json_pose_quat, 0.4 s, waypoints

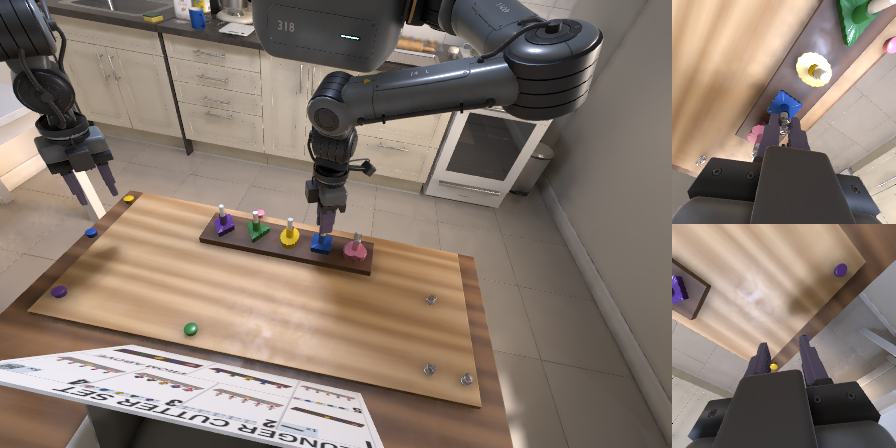R 398 -369 157, 0 0 -100, 77 -64 0, 42. L 308 80 106, 0 0 -100, -91 -43 0, 16. Base. Camera 828 133 604, -73 -4 -69, -16 98 11
{"right": {"position": [0.398, -0.369, 0.157], "rotation": [0.001, 0.906, 0.424, 0.000], "gripper": 0.042}, "left": {"position": [0.308, 0.080, 0.106], "rotation": [0.001, -0.844, 0.536, 0.001], "gripper": 0.016}, "base": [0.000, 0.000, 0.000]}

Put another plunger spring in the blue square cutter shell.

{"right": {"rotation": [0.002, 0.906, 0.423, 0.000]}, "left": {"position": [0.308, 0.080, 0.090], "rotation": [0.001, -0.844, 0.537, -0.001], "gripper": 0.008}}
